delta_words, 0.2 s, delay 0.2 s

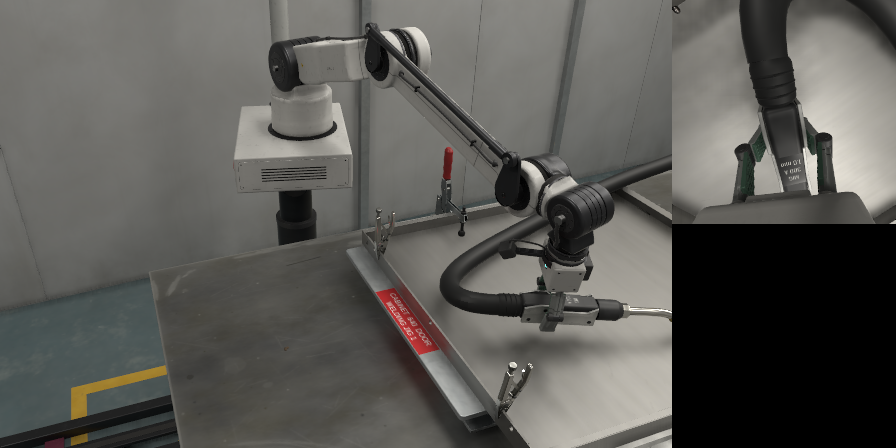R 368 728 908, -1 98 20, 4 -20 98, 42. Base. Camera 840, -1 51 86, 100 1 0

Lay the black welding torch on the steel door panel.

R right 2 away 1 tipnear 1 close 10
